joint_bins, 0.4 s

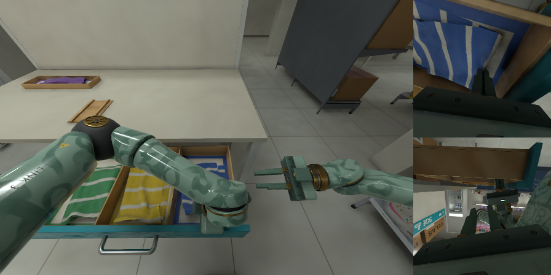R joints 83 76 -97 121 -20 43 -142, 424 -150 826, 5 98 -18, -96 0 -28, 24. L joints 99 2 -106 117 -150 120 168, 375 13 720, 20 25 -95, -98 0 -21, 3. Torso joints 159. Base. Head 0 46. Camera 234 0 1190, 70 0 -72, 0 -100 0

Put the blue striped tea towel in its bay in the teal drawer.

128 128 128 128 128 128 128 56 125 133 133 128 133 125 123 41 128 128 128 128 128 128
